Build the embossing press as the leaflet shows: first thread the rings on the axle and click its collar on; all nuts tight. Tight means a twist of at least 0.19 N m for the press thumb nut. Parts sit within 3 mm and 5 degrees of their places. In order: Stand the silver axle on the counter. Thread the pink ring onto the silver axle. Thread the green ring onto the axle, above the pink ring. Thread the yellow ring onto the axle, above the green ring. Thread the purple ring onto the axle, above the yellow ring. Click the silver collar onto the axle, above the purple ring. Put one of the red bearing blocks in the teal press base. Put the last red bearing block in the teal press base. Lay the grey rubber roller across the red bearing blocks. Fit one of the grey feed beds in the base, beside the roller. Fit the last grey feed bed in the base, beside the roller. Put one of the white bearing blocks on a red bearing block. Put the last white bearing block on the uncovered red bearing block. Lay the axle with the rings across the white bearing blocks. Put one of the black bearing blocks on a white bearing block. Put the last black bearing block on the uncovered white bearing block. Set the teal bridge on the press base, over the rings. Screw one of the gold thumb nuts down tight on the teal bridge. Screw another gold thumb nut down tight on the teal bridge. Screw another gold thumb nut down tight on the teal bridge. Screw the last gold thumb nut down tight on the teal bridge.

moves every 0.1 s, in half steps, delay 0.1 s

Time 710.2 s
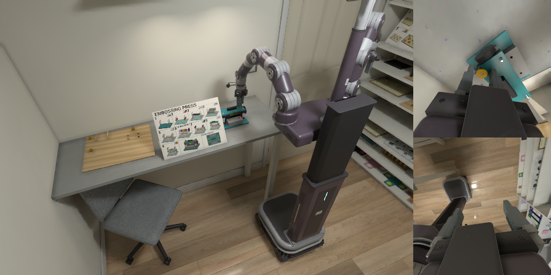C540 R732693614500600500594500534094e694599568 L544746623501600499459500409038e564639579

L499500497500440500500
L499500497500440500500
L501498496500440500500
L501498496500440500500
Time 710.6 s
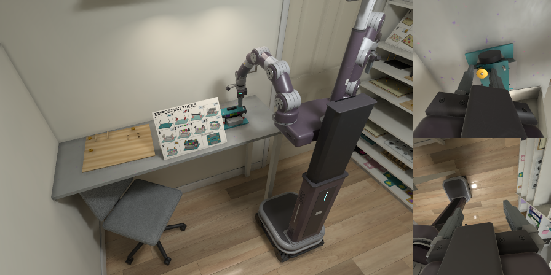C540 R732693614500600500594500534094e694599568 L544746623501600500505500400038e564639578

L499498497500440500500
L499498497500440500500
L499498497500440500500
L501498498498440499500
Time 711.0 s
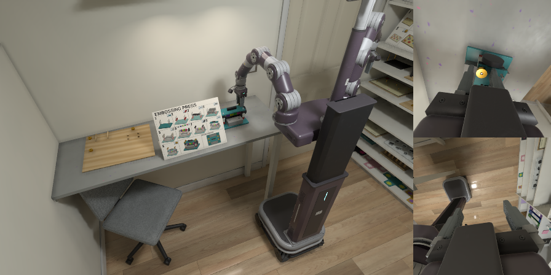C540 R732693614500600500594500534094e694599568 L544746623501600500549500413038e564639578

L501498498498440499500
L498498499500440500500
L498498499500440500500
L499500497500440500500
